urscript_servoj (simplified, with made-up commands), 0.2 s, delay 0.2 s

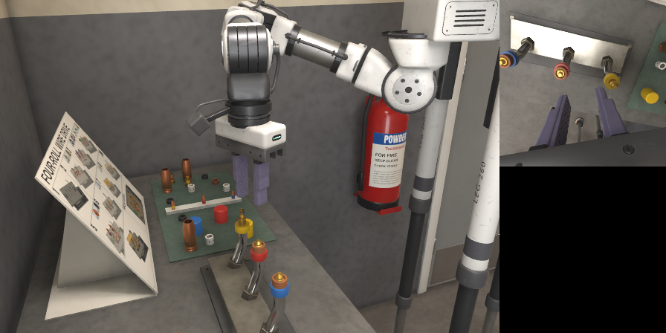R joints 19 110 -85 115 -70 86 49, 568 286 207, 0 0 -100, 73 -68 0, 32. Torso joints 664. Base. Camera 534 868 494, 5 -92 -38, -100 -5 -3
servoj([0.3294, 1.9147, -1.4896, 2.0011, -1.2272, 1.4986, 0.8569])
rq_move(181)
set_torso([0.664])
set_base([0.000, 0.000, 0.0000])

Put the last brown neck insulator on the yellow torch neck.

servoj([0.5974, 1.8592, -1.4648, 2.1184, -1.2694, 1.5107, 0.7103])
